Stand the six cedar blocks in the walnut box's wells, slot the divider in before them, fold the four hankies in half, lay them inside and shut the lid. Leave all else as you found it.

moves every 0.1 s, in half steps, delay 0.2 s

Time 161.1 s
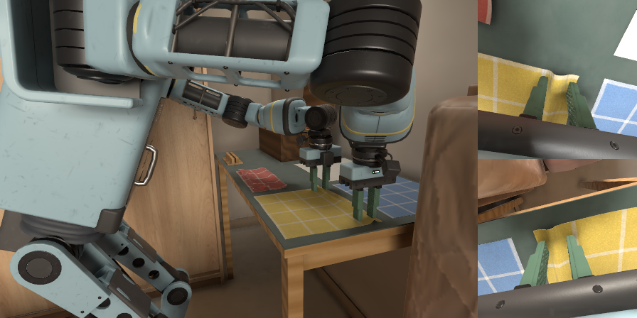C514 R566574381500600500403500477022e530492318 L554574427500600500597500523022e495516477

L494506498
R496502499500500500495 L494506498499500502495
R494502498 L492506497
R494502498499500502497 L494506498500500500497
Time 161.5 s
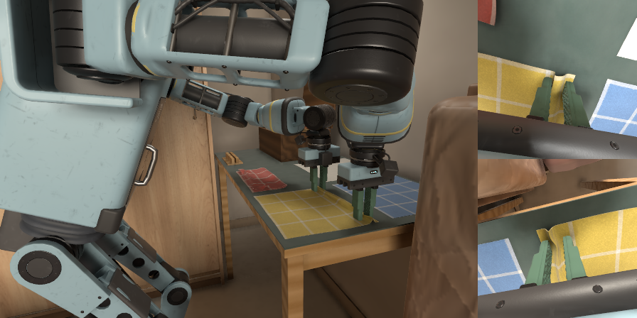C514 R565574381501600500403501477012e529492317 L553574427500600500597500523013e495515478

R494502498 L492506497
R494502498500500500497 L492506497499500502496
R494502498 L491506497499500502500
R495502496500500500495
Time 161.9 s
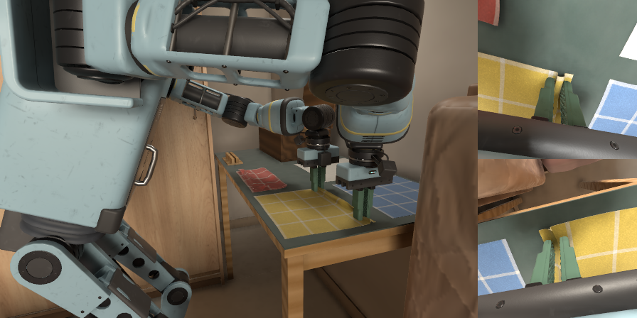C514 R564574380500600500403500477003e529492317 L553574427501600500597499523008e495515478

R492502497 L492506499
L490506499
R496504499
hold
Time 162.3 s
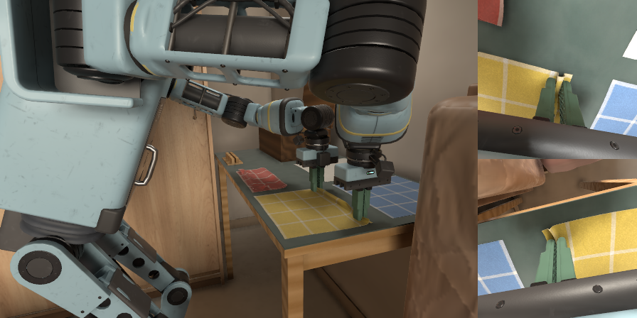C514 R563574380501600500403501477002e529492316 L552574427501600500597499523008e495516479

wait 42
R496502499
R496496499 L494500500
R496490499 L492494499
R496486499 L494490500
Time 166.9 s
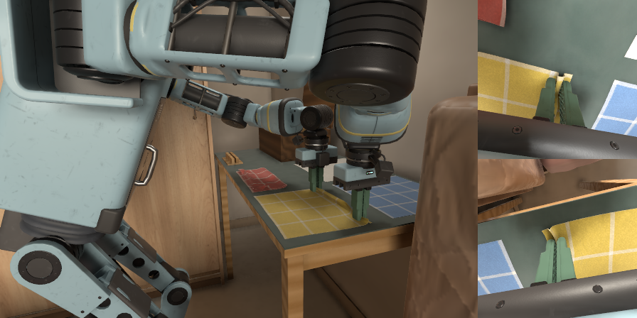C514 R562574380501600500403501476002e529492316 L551574426500600500597500523008e494516479

R496486499 L496486499
R496486499 L496486499
R496486499 L494484498
R486484497501500498500 L486482497501500496500
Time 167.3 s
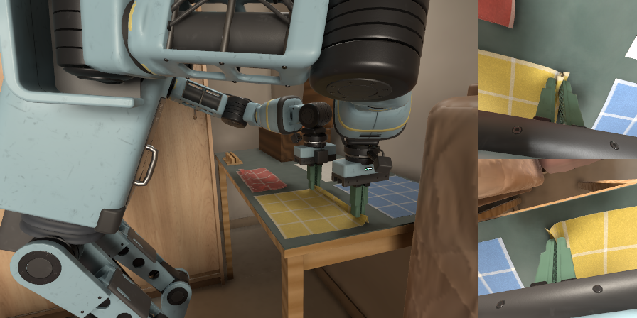C514 R561571380501600500403501477002e529491315 L550572426500600500597500523007e494516480

R476480496502500494500e494480479 L477480494503500492500
R472478495503500492500 L472480495503500492500
R475478493503500492500 L473480493501500492500
R477478494501500492500 L474480495501500492500
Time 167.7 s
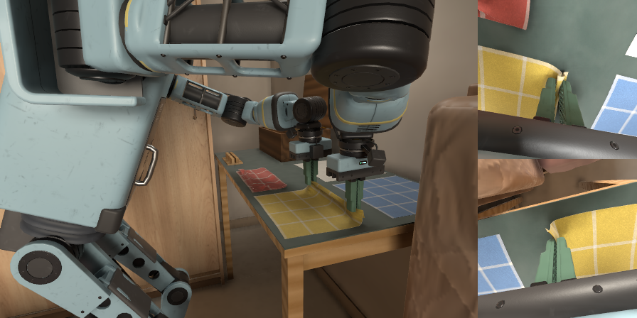C514 R558567379503600501403504477002e528488312 L546568425504600501597496523007e494515482

R477478494501500490500 L474480495503500492500
R475478493503500492500 L474478495503500492500
R473480493503500492500 L475478493503500492500
R475478493501500492500 L477478494503500492500
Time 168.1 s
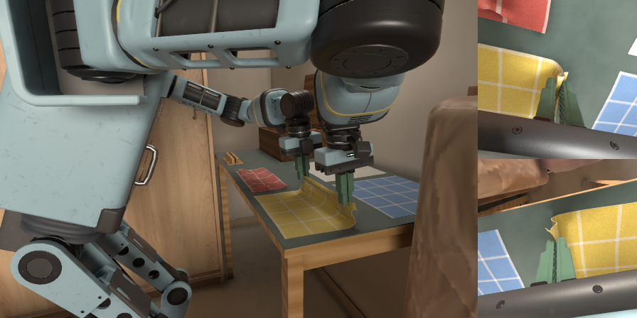C514 R552562378510599502403511477002e526485307 L541563424510599502597490523007e493516486

R475480493501500492500 L475478493503500492500
R474480495503500492500 L472478495503500492500
R474482495503500491500 L474480495503500492500
R474494495502500488500 L474494495502500488500
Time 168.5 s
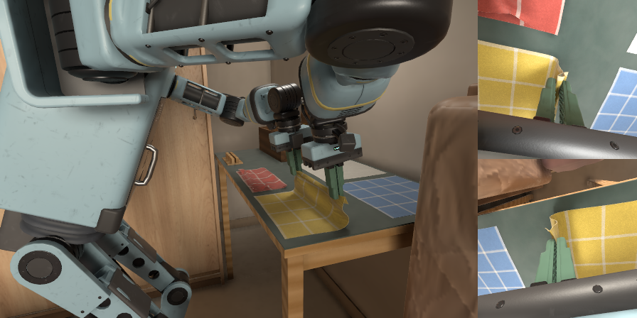C514 R547558376516599504404517477002e524483302 L535558423516599504596483523007e492515488

R477510494503500486500 L475510493503500486500
R477520494503500484500 L475520493503500484500
R477520494503500484500 L477518494503500484500
R477518494503500484500 L477518494505500485500
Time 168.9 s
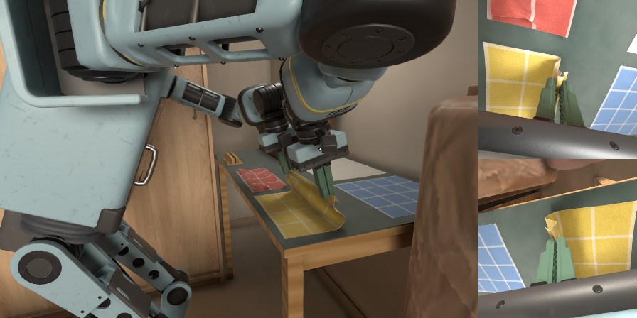C514 R541558375525597506406526477002e522484298 L530558422525597506594474523007e491517490

R475516493503500484500 L478518497505500485500e497508501
R475516493504500482500e494514492 L477518494503500484500
R477516494505500485500 L477518494503500484500
R480516495505500487500 L477516494505500487500
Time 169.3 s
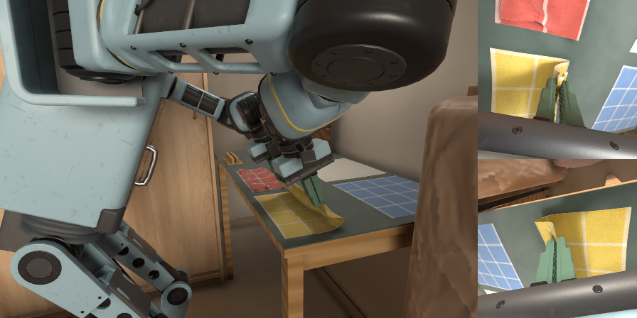C514 R536561374537593509410538478002e520488296 L525562420536593509590463522007e489519491

R480518495501500490500 L477516494503500491500
R482518496501500492500 L480516495503500492500
R480518495502500494500 L482518496502500494500
R481516494502500494500 L481518494500500494500
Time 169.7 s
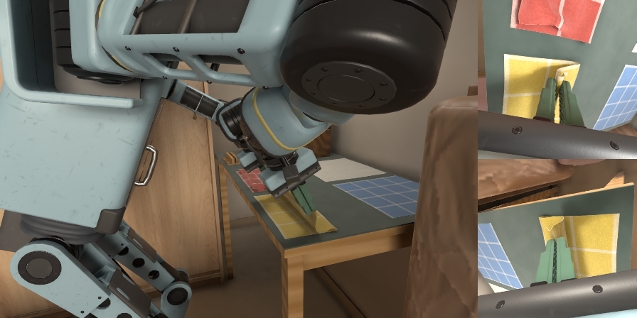C514 R532565373545589511414546479002e519491295 L520565419545589511586454521007e488522490

R479516493501500492500 L481516494501500492500
R480516495501500492500 L480516495503500492500
R482516496503500492500 L482516496502500494500
R490510499 L489510496501500496500
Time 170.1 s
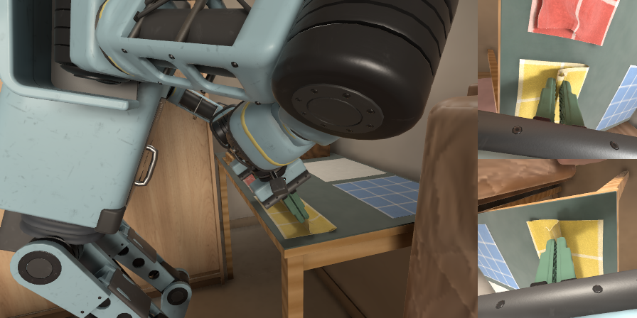C514 R527569372549586512416551480002e517496294 L516569418550586512584449520007e486525489

R496504499
hold
hold
hold
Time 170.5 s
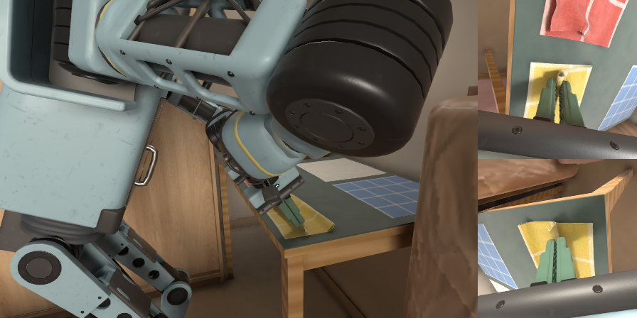C514 R526570371552585513418553480002e517498294 L514571417551585513582447520007e486527488

R500498500500500500514 L500498500
R500496500499500502513 L500498500499500502507
R500496500 L499496502
R500496500499500502507 L499496502499500502507
R500496500 L500496500
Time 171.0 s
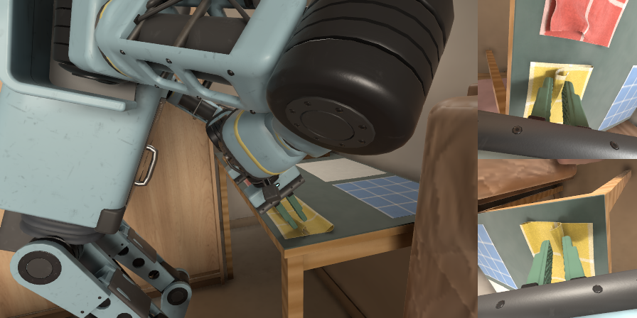C514 R526570371551585512417552480015e517498294 L514570417551585512583448520014e486527488

R500494500499500502509 L500496500499500502507
R500490500498500506500 L497490501498500506500
R497484501497500509507 L496484501498500512506
R497482501497500514500 L498480499497500514500
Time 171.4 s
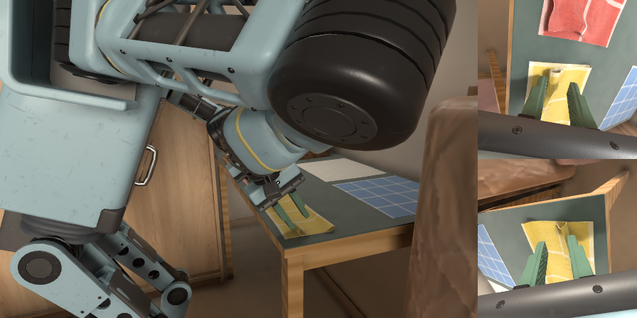C514 R526569371550586512416551480028e517497294 L514569418549586512584449520028e486526488

R497480501497500514506 L498480499497500514507
R499480502497500514500e508472503 L498482499495500513500e509482505
R501480503495500515500 L502482501495500513500e515472505
R521478505494500519500 L524482504495500520500e520462509
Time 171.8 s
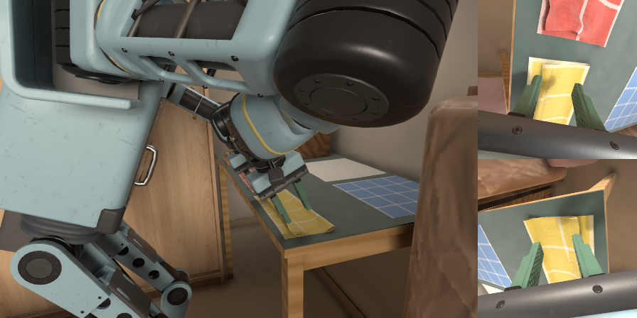C514 R525565372541591510412542479041e517493294 L513565418541591510588458521041e487525489

R543478510493500525500 L546484507495500526500e516466508
R555478512495500528500 L557482511493500527500e513472505
R557480513495500528500 L557478513493500527500
R555482512493500527500 L556476515493500527500
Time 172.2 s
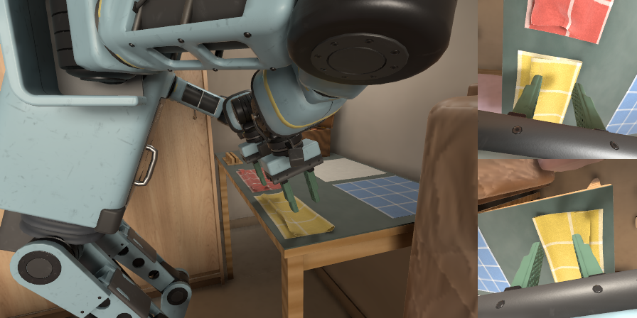C514 R531560373527596506406527477041e520486295 L519561419526596507594473522041e490518490

R553480512493500525500 L552476514493500525500
R533488507497500516500 L535486510497500516500
L511494504
R498500499
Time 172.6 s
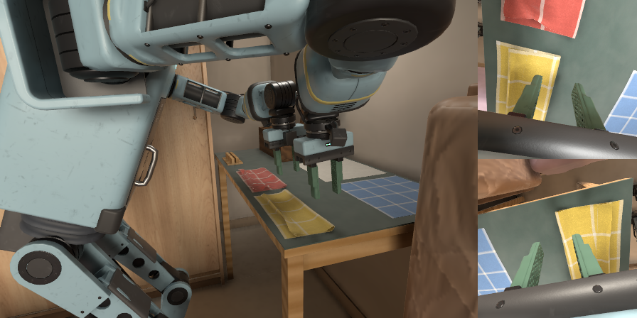C514 R543556376508600502403508477041e523482301 L531556422507600502597493523041e493513490

hold
hold
hold
L502502501
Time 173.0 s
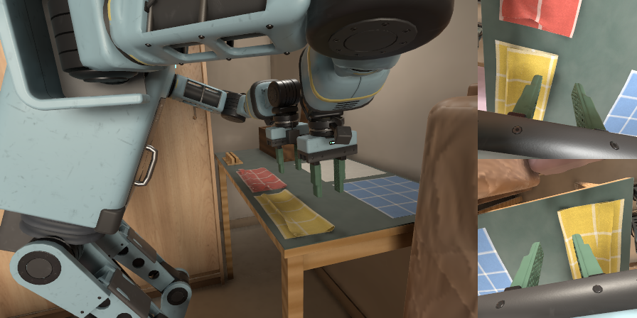C514 R543556376507600502403507476041e524482302 L531556422507600502597493523041e493512489

hold
hold
hold
R479516499499500504473 L481518494499500504472
R458532498497500508500 L463534485497500508500
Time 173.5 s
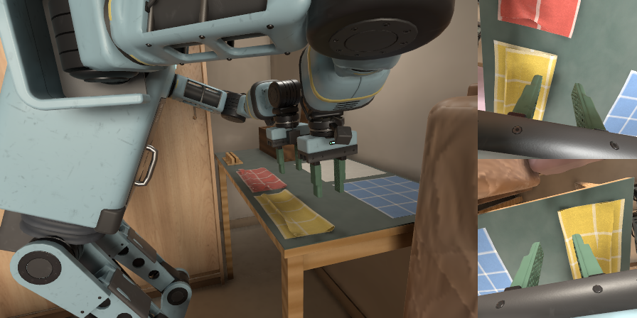C514 R543556376507600502403507476041e524482302 L531556422507600502597493523041e493512489

R446538496499500510500 L457540483497500509500
R447536495499500510500 L462536483497500508500
R449536495497500509500 L462538483499500508500
R454536497497500508500e501514503 L463536483499500510500
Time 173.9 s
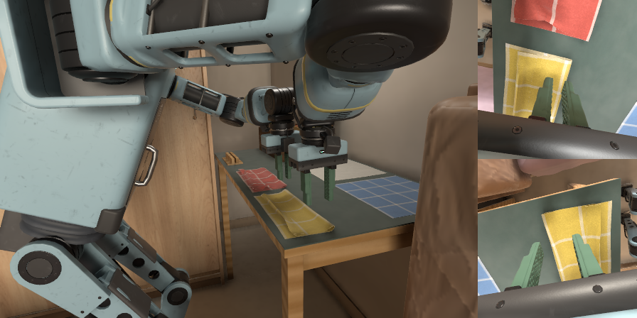C514 R536561375503600501403503477041e524485302 L525562420502600500597498523013e492516489

R471528499 L476530490
R490522499499500502500 L491522495
R500518500 L499516497
R502518501 L500516500
